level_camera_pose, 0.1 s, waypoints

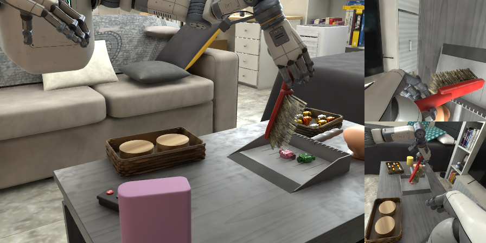R -251 65 717, 8 88 46, 100 -6 -5, 96, tips 15 -12 123, 21 106 124, 4 106 125, -13 107 122, -28 104 102. L 267 180 869, 48 74 48, -12 -48 87, 16, tips 21 -36 123, 24 -70 125, 4 -64 122, -12 -79 122, -28 -81 109. Camera 427, 0 32 95, 100 1 0
R437516429508588546600494495096t500500500i500500500m500500500r500500500l500500500 L567545467548574548488452587016t500500500i500500500m500500500r500500500l500500500

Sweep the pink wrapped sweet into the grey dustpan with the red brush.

R437516429508588546600494494096 L563537465555574539504451587001t500475488i499513496m501510496l500499500
